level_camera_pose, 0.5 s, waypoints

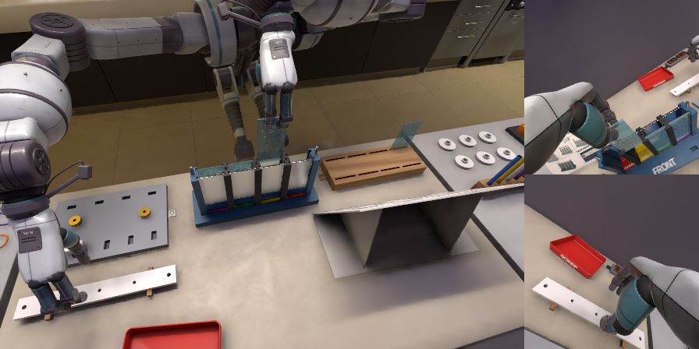R -368 568 181, 1 100 -3, 23 -3 -97, 59, tips 22 19 153, 30 98 155, 5 98 154. L 31 377 465, 2 100 -8, -22 8 97, 0, tips 22 -46 153, 31 -66 154, 6 -67 154. Camera 669, 2 78 63, 100 -2 0
R408642295501600497523497403059t500500500i500500500m500500500 L508594366502600492478508597000t500500500i500500500m500500500

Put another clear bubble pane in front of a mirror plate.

L507612366506598480479521595000t500487496i499508497m500505498
